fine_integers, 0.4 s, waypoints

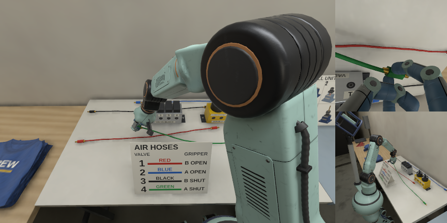R 469 233 125, 17 34 -93, 39 84 38, 19, tips 0 28 101, 12 2 142, -12 2 142. Base. Camera 49 193 670, 66 -15 -74, -22 -98 0
46896,23349,12488,6551,29246,5708,1860,0,2764,10105,1230,221,14215,-1163,176,14195,0,0,0

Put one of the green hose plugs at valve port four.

47431,21178,18488,10088,27102,6792,475,0,2760,10107,-658,11,13162,629,65,13204,-68,-19,0
